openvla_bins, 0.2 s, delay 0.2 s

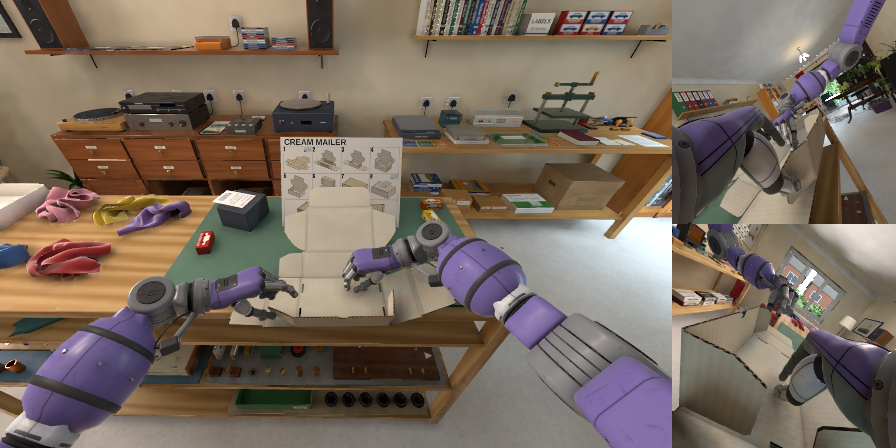R 42 154 617, -38 72 57, -92 -31 -22, 0, tips 15 36 124, 16 58 125, 6 44 74, -10 40 66. L -114 167 532, 63 50 59, -70 70 15, 35, tips 16 -12 124, 15 -80 125, 6 -44 74, -10 -40 66. Base. Head 0 38. Camera 1370, 0 -79 -61

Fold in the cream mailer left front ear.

128 128 128 128 128 128 75 128 128 128 128 128 128 128 128 128 128 128 128 151 126 133 121 132 146 89 128 127 128 128 128 128 128 128 128 128 128 128 128 128 128 128 128
